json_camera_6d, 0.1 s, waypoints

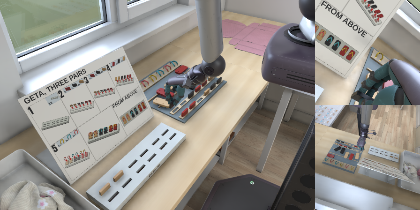R 60 -15 1020, -11 77 63, -78 -46 42, 3, tips 14 37 124, 23 55 126, 6 56 125, -10 41 57, -22 40 52. Base. Camera 703, 0 -79 -61
{"arm": {"position": [0.060, -0.015, 1.020], "rotation": [-0.610, 0.452, -0.651, -0.785, -0.456, 0.420], "gripper": 0.003, "thumb": [0.014, 0.037, 0.124], "index": [0.023, 0.055, 0.126], "middle": [0.006, 0.056, 0.125], "ring": [-0.010, 0.041, 0.057], "little": [-0.022, 0.040, 0.052]}, "base": [0.000, 0.000, 0.000]}

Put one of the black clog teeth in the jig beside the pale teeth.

{"arm": {"position": [0.037, 0.011, 0.988], "rotation": [-0.610, 0.442, -0.658, -0.782, -0.470, 0.409], "gripper": 0.000, "thumb": [0.016, 0.049, 0.120], "index": [0.023, 0.049, 0.123], "middle": [0.006, 0.053, 0.123], "ring": [-0.011, 0.042, 0.056], "little": [-0.021, 0.040, 0.053]}, "base": [0.000, 0.000, 0.000]}
